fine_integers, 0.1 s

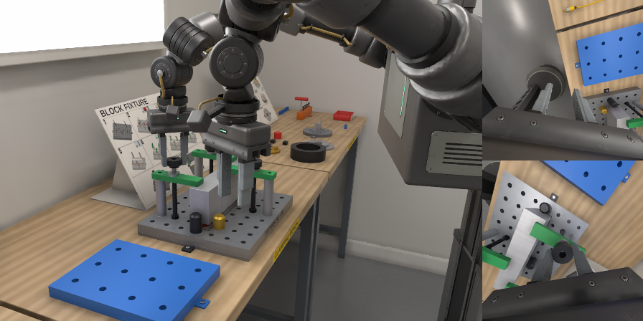R 609 -50 182, 0 0 -100, 86 50 0, 36. L 410 260 241, 0 0 -100, 76 -65 0, 39. Base. Camera 302 903 514, 14 -94 -32, -99 -16 3
60874,-4982,18164,-15636,-27238,-73,3594,41020,25986,24150,-28531,-13077,-58,3884,0,0,0

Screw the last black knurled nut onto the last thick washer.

60894,-4970,17345,-15641,-27238,-80,2520,41016,26003,24150,-28537,-13067,-65,3884,1,4,2
